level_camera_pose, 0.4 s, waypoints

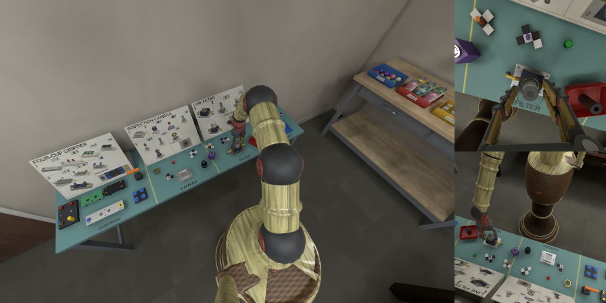R 74 981 690, 0 100 1, 66 -1 75, 60. Camera 1062, 0 84 54, 100 0 0
R518745422500600501566499575060

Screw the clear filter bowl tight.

R518745422500600501485499599060
